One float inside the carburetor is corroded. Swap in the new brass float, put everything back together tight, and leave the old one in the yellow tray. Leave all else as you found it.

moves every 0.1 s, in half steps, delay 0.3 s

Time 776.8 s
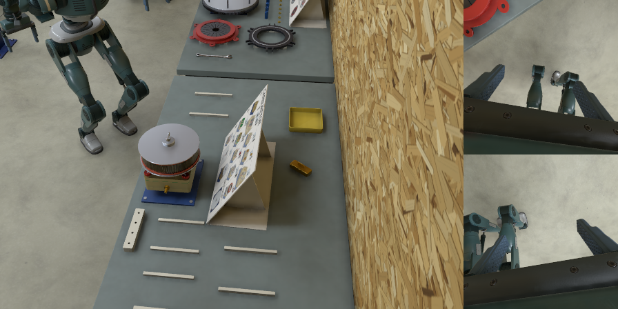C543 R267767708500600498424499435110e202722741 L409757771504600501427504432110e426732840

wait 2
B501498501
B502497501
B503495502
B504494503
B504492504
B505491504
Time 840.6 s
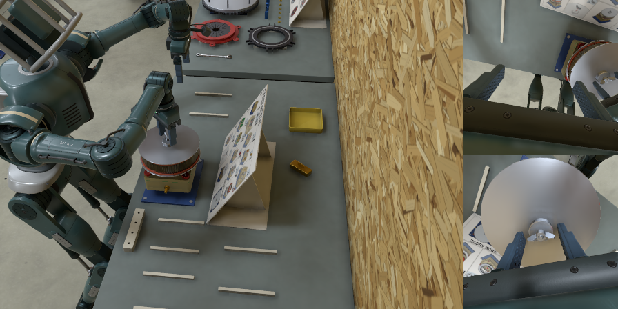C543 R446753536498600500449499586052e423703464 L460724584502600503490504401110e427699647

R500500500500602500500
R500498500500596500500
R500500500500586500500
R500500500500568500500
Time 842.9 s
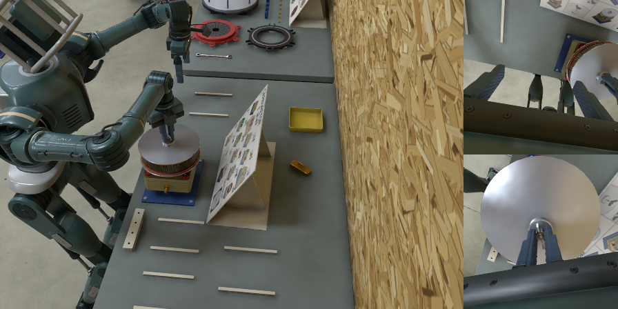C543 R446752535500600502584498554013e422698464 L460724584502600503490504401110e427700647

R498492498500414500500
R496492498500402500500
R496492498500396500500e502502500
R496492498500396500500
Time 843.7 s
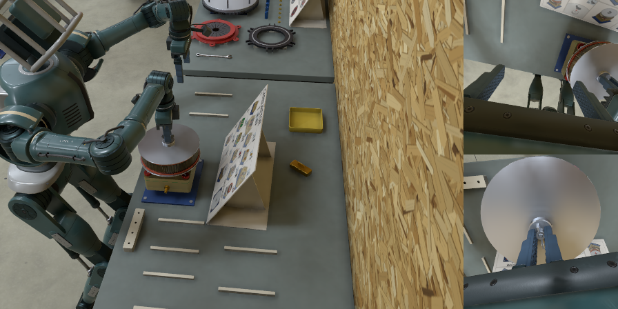C543 R447752536499600501490499599013e423701464 L460724584502600503490504401110e427699647

R496494498500396500500
R496494498498394500500
R496494498498396500500
R496494498500396500500
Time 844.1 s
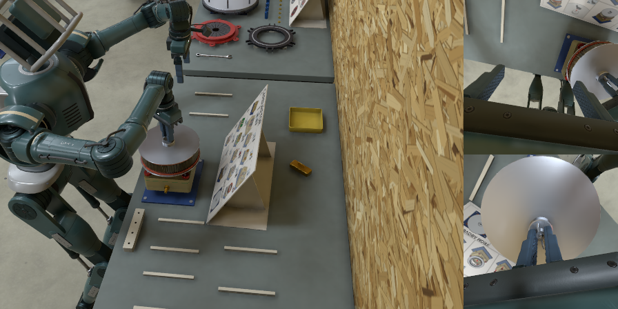C543 R446752536499600500423499563013e423704464 L460724584502600503490504401110e427699647

R496494498500396500500
R496492498500396500500
R496494498500396500500
R498494498498396500500
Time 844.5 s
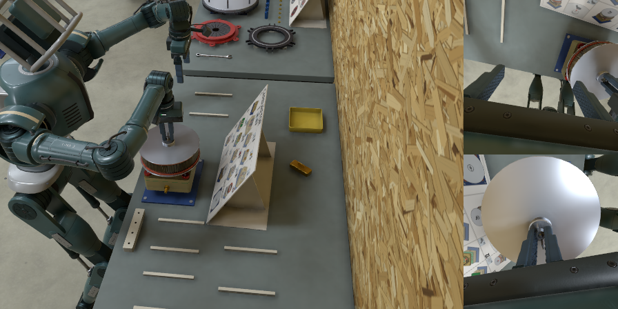C543 R446752537499600499401499490013e424706464 L460724584502600503490504401110e427699647

R498494498498396500500
R498494498500396500500
R498494498500396500500
R498494498500398500500
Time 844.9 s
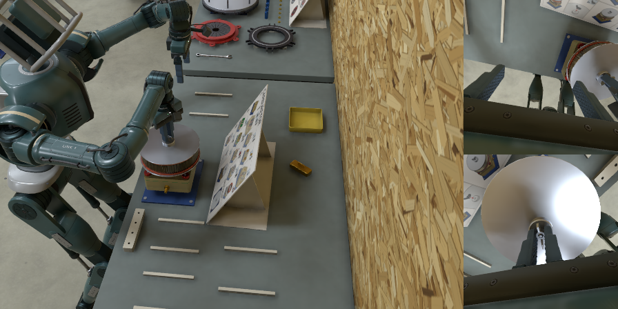C543 R445752536501600498437499422013e424708465 L460724584502600503490504401110e427699647

R498494498500406500500
R498494498500420500500
R498494498500444500500
R498494498500464500500
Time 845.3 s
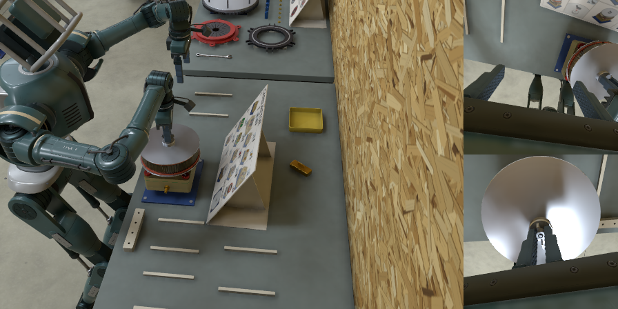C543 R445752536502600499510499401013e424710465 L460724584502600503490504401110e427699647

R498494498500482500500
hold
hold
R498494498500500500539
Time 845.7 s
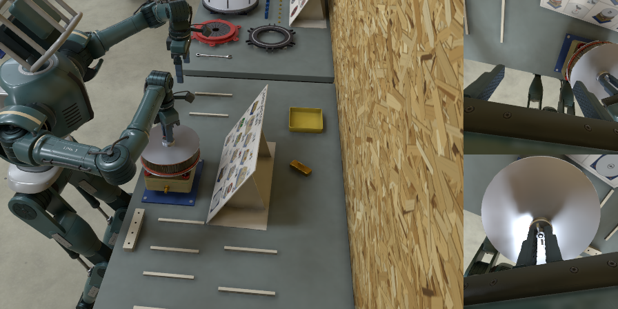C543 R445752535502600500552499415013e424711465 L460724584502600503490504401110e427699647

hold
hold
hold
hold
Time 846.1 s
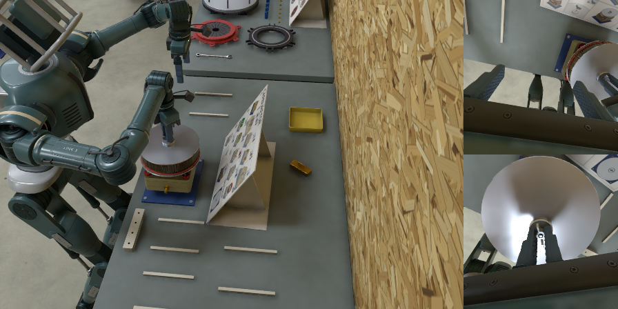C543 R445752535502600500554499416017e424711465 L460724584502600503490504401110e427699647

hold
hold
hold
hold
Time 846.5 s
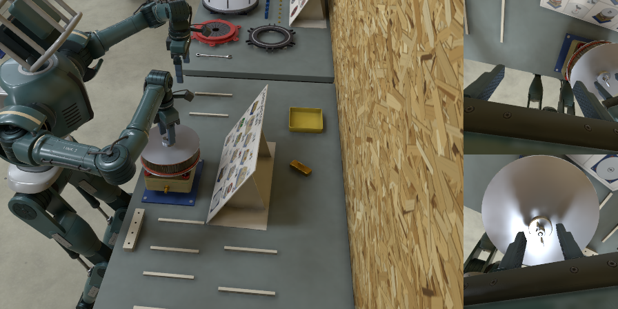C543 R445751535502600500554499416051e424710465 L460724584502600503490504401110e427699647

R500502500
R500506500
R500506500500510500500
R500502500500524500500
R500500500500546500500
R500500500500568500500e498488500
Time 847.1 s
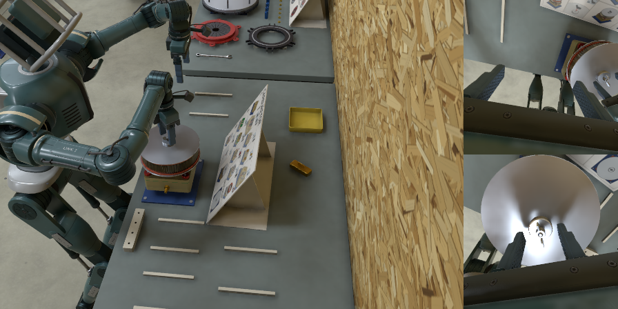C543 R445752535502600500553499415052e424711465 L460724584502600503490504401110e427699647

R500500500500586500500
R500498500500598500500
R500498500500602500500
R498500500500602502500
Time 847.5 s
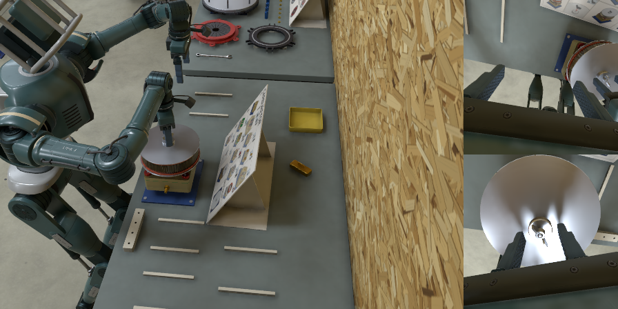C543 R445753535502600499514499401052e424710465 L459724584502600503490504401110e427700647

R500500500500602500500
R500500500500602500500
R500500500500602500500
R500500500500602500500
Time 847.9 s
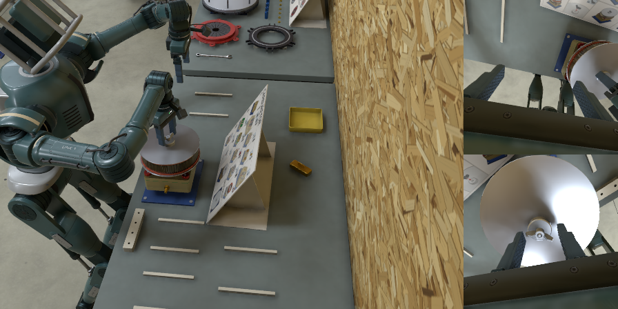C543 R445752536500600498440499420052e424708465 L460724584502600503490504401110e427700646

R500500500500604500500
R500500500500602500500
R500500500500602500500
R500498500500602500500
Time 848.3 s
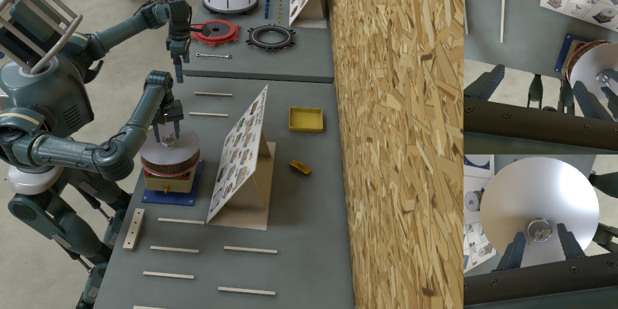C543 R445752536499600498401499485052e424707465 L460724584502600503490504401110e427700646

R500498500500602500500
R500500500500602500500
R500502500500604500500
R500500500500604500500
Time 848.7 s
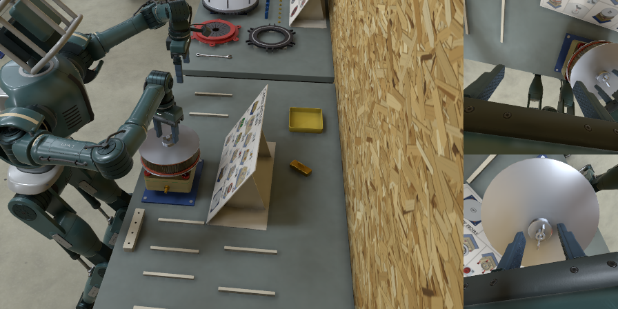C543 R446752536498600500419499559052e423705464 L460724584502600503490504401110e427700646

R500500500500602500500
R500500500500602500500
R500500500500602500500
R500500500498600500500
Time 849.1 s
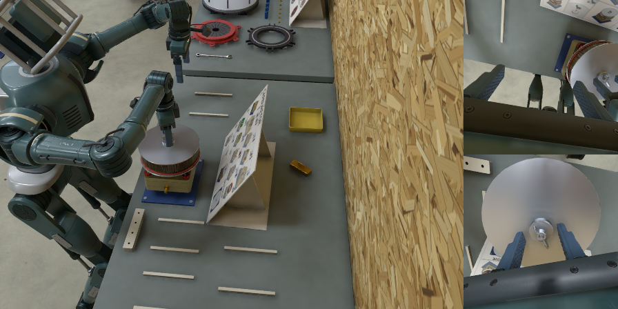C543 R446752536498600501486499599052e423703464 L460724584502600503490504401110e427700646

R500500500498590500500
R500498500500578500500e498482500
R500500500500556500500
R500500500500534500500
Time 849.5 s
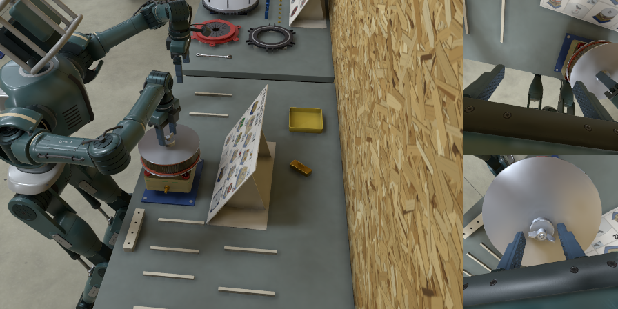C543 R446752535499600501558499581052e422701464 L460724584502600503490504401110e427700646

R500500500500516500500
R500500500
hold
R500500500500500500460
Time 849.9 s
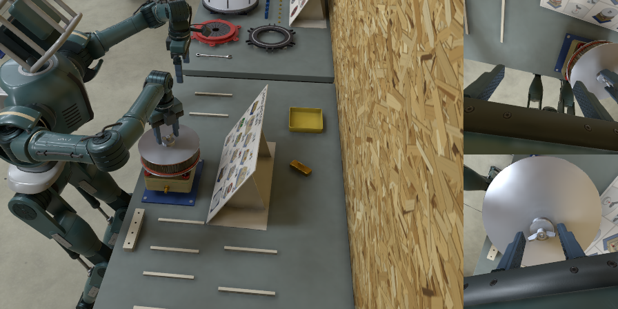C543 R446752535500600501584499555052e422698464 L460724584502600504490504401110e427699647

R500500500500500500460
R500500500500500500460
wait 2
R498500500500498500460
R498500498500498500490
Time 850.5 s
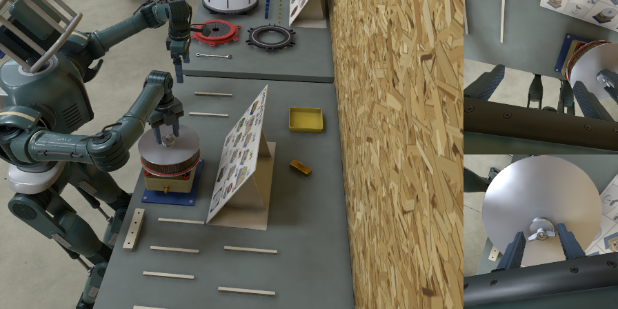C543 R446752535500600501584499554047e422698464 L460724584502600503490504401110e427699647

R498500498500500500490
R498498498500500500490
R496494498
R496490498500498500500
R496490498500490500500
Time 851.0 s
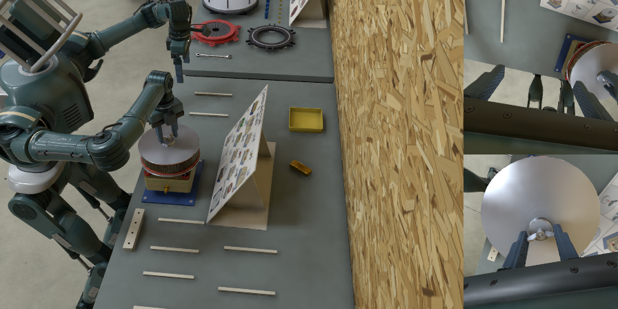C543 R446752535500600502584499554040e422698464 L460724584502600503490504401110e427699647

R498490498500476500500
R498490498500452500500
R498490498500430500500
R498490498500414500500
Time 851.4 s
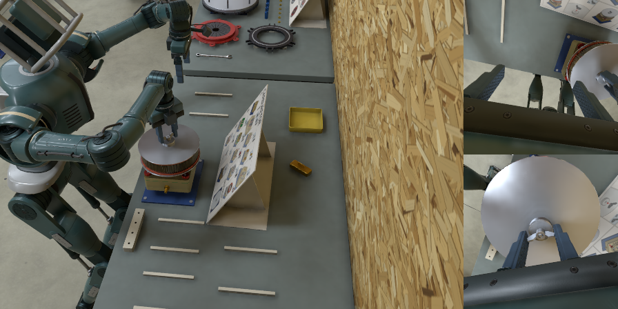C543 R446752535500600502581499559040e422698464 L460724584502600503490504401110e427699647

R498490498500402500500
R498490498500398500500
R498490498500396500500
R498490498500396500500
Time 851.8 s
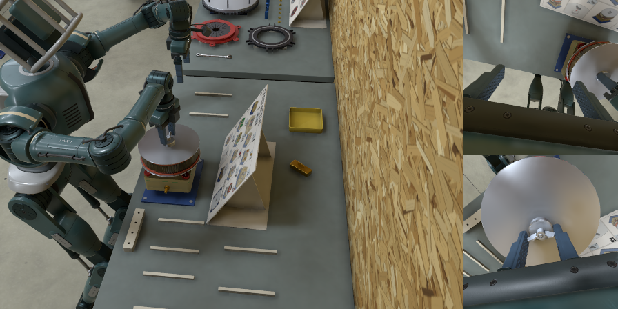C543 R447752535499600502538499593040e423700464 L460724584502600503490504401110e427699647

R498496500500396500500
R498500500498398500500
R498502498500398500500
R498500498500398500500
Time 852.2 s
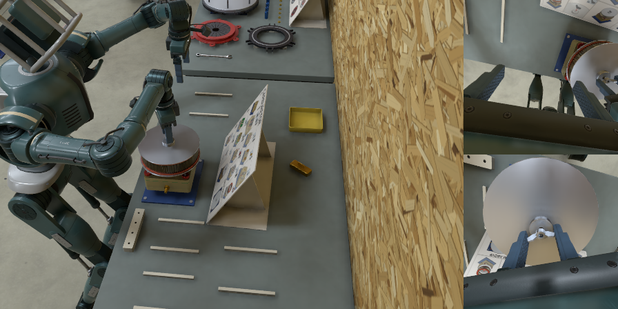C543 R447751536499600501460499592040e423702464 L459724584502600503490504401110e427699647

R498500498500398500500
R498500500498398502500
R498500500498398502500e502502502
R498500500500398500500
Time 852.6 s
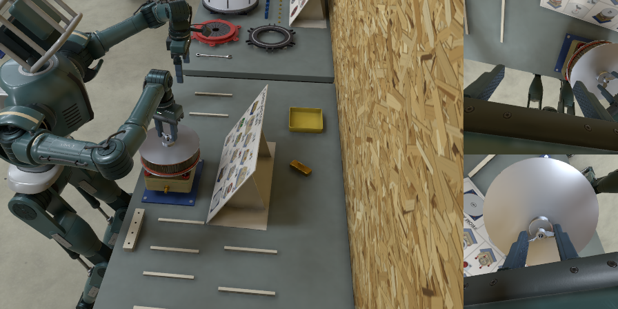C543 R446751536499600500407499537040e423705464 L460724584502600503490504401110e427699647

R498500498500398500500
R498502500500398500500
R498502500500398502500
R498500498500396500500
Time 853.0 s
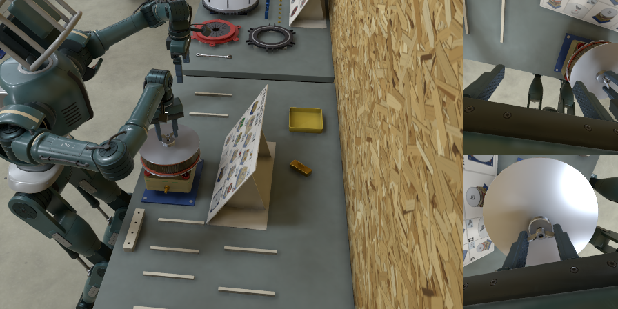C543 R445751536500600499408499461040e424706464 L460724584502600503490504401110e427699647

R498500500500398500500
R498500500498398500500
R498500500498400500500
R498500500500410502500
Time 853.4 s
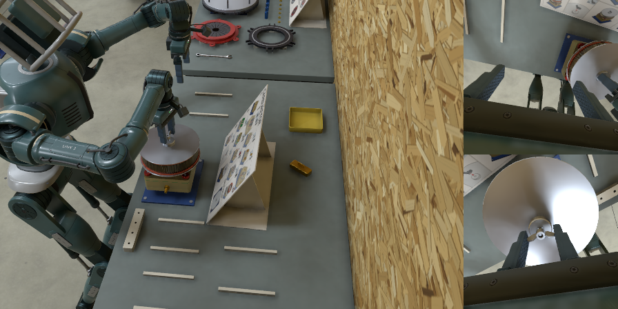C543 R445751536501600499463500407040e424708464 L460724584502600503490504401110e427699647

R498500498500422502500
R498500500500444500500
R498500500500466500500
R498500500500484500500
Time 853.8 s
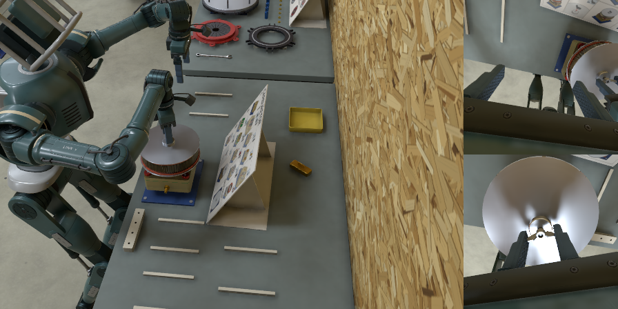C543 R445751535501600500534499406040e424710465 L460724584502600503490504401110e427699647

hold
hold
R498498498e498490500
R498494498
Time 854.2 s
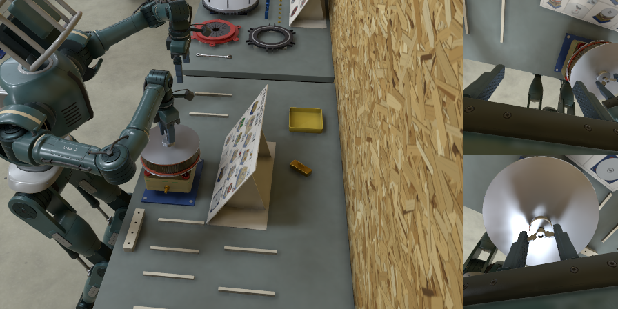C543 R445751535502600500554499416040e424710465 L460724584502600503490504401110e427699647

R498490498e498478500
R498484498
R498484498
R500484498
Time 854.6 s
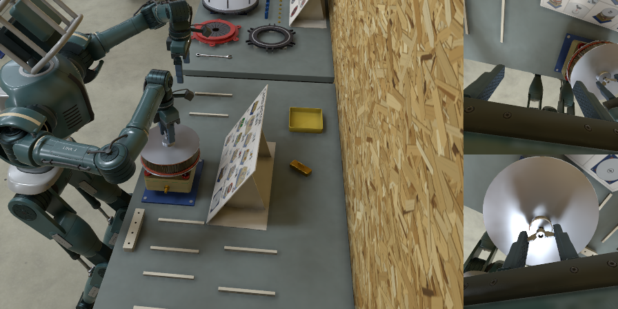C543 R445751535502600500554499416040e424709465 L460724584502600503490504401110e427700647

R501484492500504500500
R496484484500506500500e493484487
R491486467500512500500
R487490451500518500500
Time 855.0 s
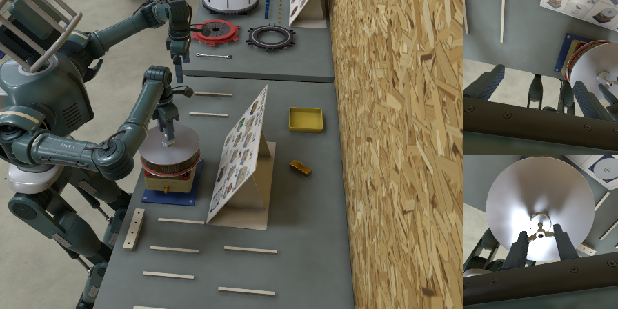C543 R445747535502600500554499416040e424706465 L460724584502600503490504401110e427699647

R486494439500524500500
R483494431498526500500
R483494427498526502500
R483494429500528502500
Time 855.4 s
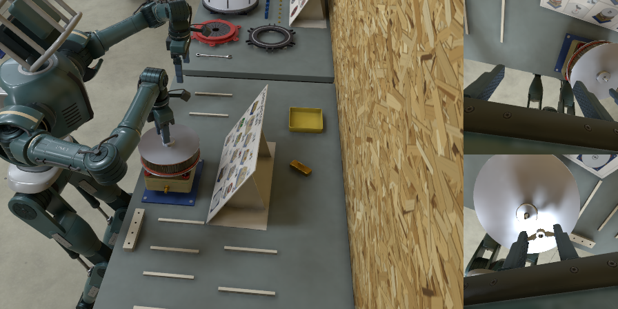C543 R443744526502600500544499410040e421704458 L460724584502600503490504401110e427699647

R483498431500528500500
R483506431500528500500
R480518434500530500500
R478528436498534500500 L500500498
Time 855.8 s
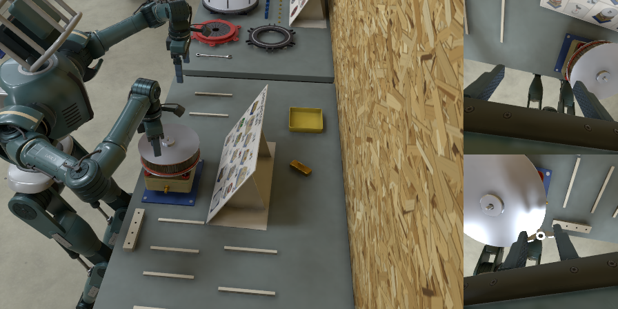C543 R439743511502600500524499403040e412704445 L460724584502600503490504401110e427699647

R478536436498534502500 L497502490
R478540436500534502500 L494506480500500500491e501490492
R476542436500536500500e436514456 L492514463e503478486
R476542436500536500500 L489518445500500500484e504466476
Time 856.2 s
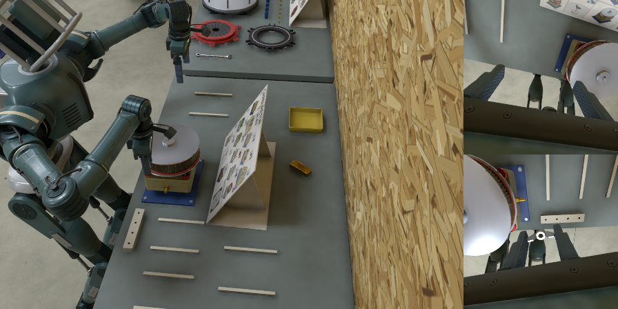C543 R434748496502600499500499400040e401708433 L459724583502600503490504401110e427699647

R478542436500534500500 L483522431e507460465
R478544436500534500500 L481524423500500500491
R478542436500536500500 L480524418e523488444
R478544436498536500500 L482526417500500500490
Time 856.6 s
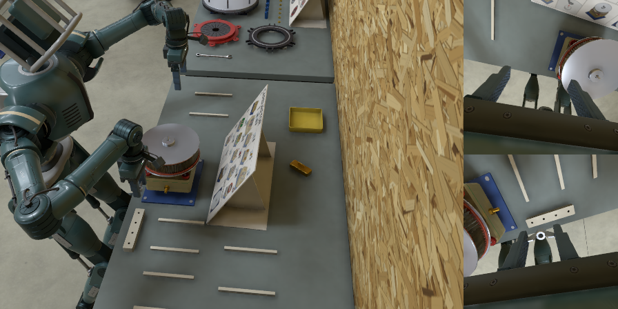C543 R429757482501600499473499404040e387712423 L457728574502600504490504401092e428694643

R478544436498536500500 L482524417
R478542436500534500500 L482526419498500500490
R478542436500534500500 L483526425
R476544438500534500500 L484526435
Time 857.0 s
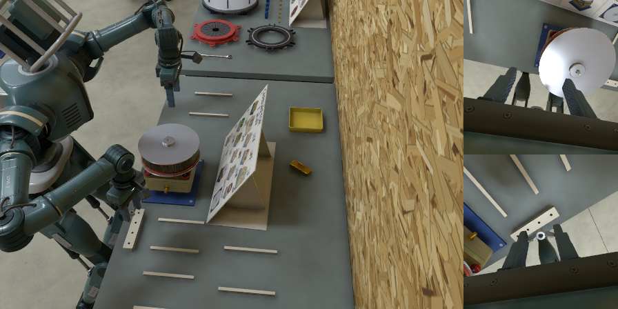C543 R424767468500600498448499415040e372715417 L453733556502600504490504401074e432691631

R479544444500532500500 L489526449e506502457
R483544453500528500500 L493526465
R489544467498520500500 L496526476
R492546481498510500500 L498526482
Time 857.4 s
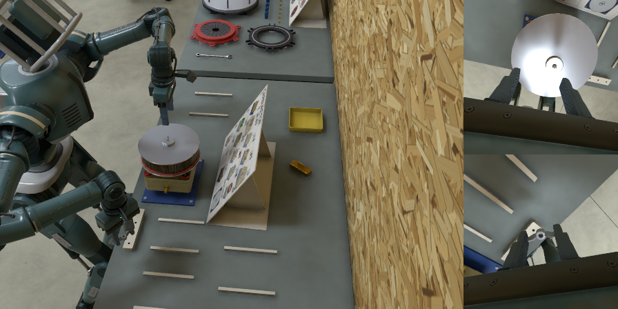C543 R419777454500600499427499431040e357716415 L449739540502600504490504401065e436692617

R497546490500504500500 L501524486
R500546496 L499520490
R500544500 L499514494
R500536500 L500508496
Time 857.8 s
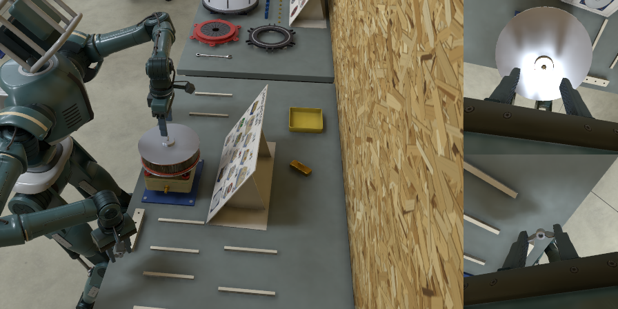C543 R417787448499600498419498441040e352717415 L449745535502600503490504401065e437694612

R500526500 L500504498
R500516500
hold
hold
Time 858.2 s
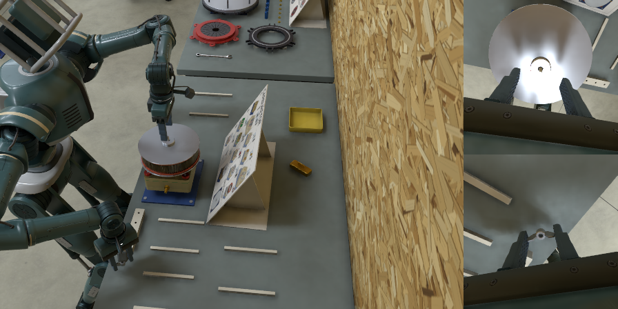C543 R417796447499600498419498442040e353718415 L448747533502600503490503401065e438695610

hold
R500500500 L500502500
R500502500 L500506500500500500503
R500506500 L502512500
R500508500 L502516500500500500495
R500508500 L500520502
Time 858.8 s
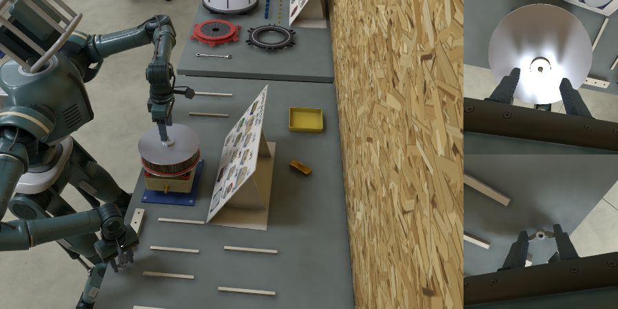C543 R417798447499600498419499441040e354719415 L448748533502600503490503401065e438695610

R500510500 L500524502500500500493
R500510500 L502524500
R500508500 L502524500
R500506500 L500522500
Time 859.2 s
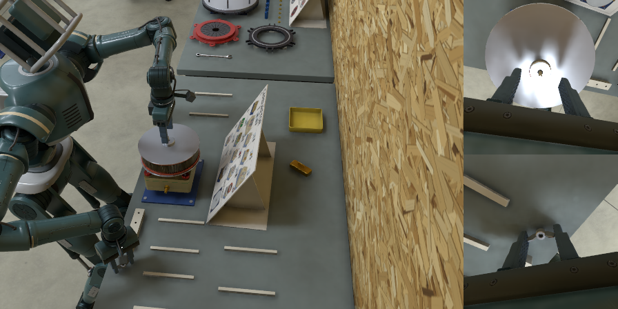C543 R417799447499600498419499441040e354719415 L449751533502600503490503401060e438697610

L500518500
L502512500
L502508500500500500503
hold
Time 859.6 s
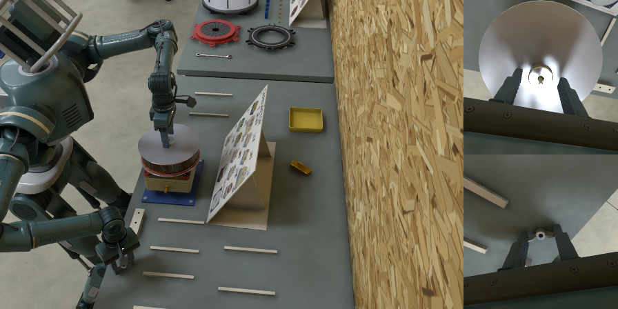C543 R417801447499600498419499441040e355719415 L449756533502600503490503401058e439700611

L500500498500500500496
hold
L500500500
hold
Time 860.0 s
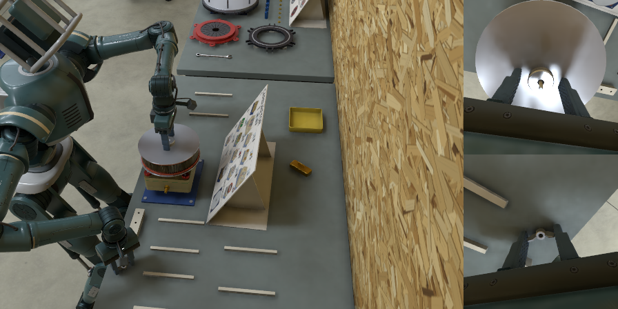C543 R417801447499600498419499441040e355719415 L449758533502600503490503401061e439701611

hold
hold
R500502500500500500518 L500500500500500500460
L500500500500500500460
R500502500 L500500500500500500460
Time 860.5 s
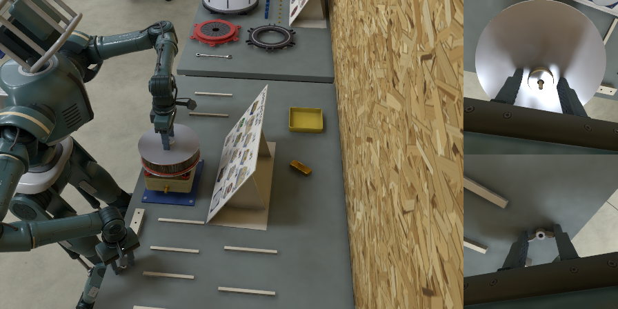C543 R417801447499600498419499441040e355719415 L449758533502600503490503401055e439701611

L500500500500500500460
hold
hold
hold
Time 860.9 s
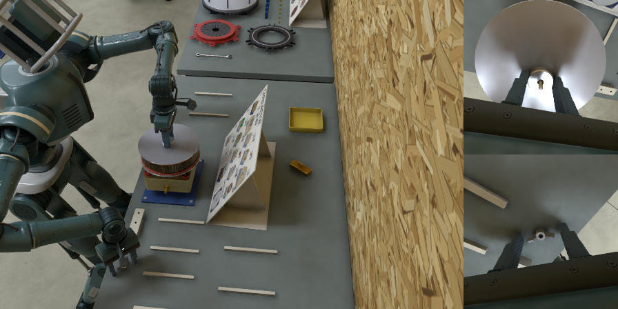C543 R417801447499600498419498441058e355719415 L449758533502600503490503401039e439701611

hold
R500496500 L500498500
R500492500 L500496500
R500484500 L500492500
R498478500 L500490498
R498470500 L500488498
R500460500 L500488500
R500450500 L500484500
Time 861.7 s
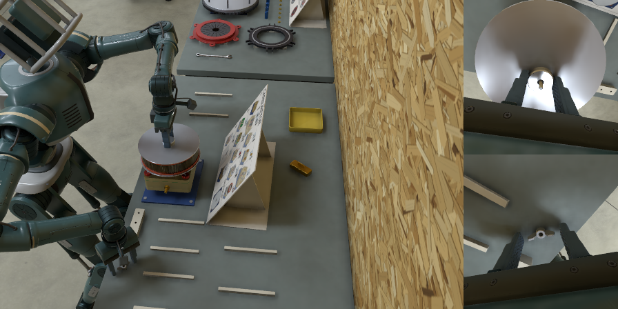C543 R417799447499600498419499441058e354719415 L449758533502600503490504401039e439701611

R500446500 L500482500
R500446500 L500478500
R500452500 L500476500e496482498
R500464500 L500472500
